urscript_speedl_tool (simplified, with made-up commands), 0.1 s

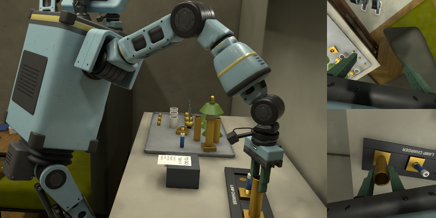R 272 432 798, 0 100 0, -28 0 96, 32. L -246 170 1667, 0 100 0, -64 0 77, 110. Base. Camera 1382, 1 28 96, 100 -4 0

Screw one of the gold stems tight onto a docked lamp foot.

right: speedl(in_tool([-0.003, -0.002, 0.002, 0.00, -0.01, 1.54]), a=5)
right: rq_move(191)
left: speedl(in_tool([0.000, 0.000, 0.000, 0.00, 0.00, 0.00]), a=5)
left: rq_move(0)
set_base([0.000, 0.000, 0.00])
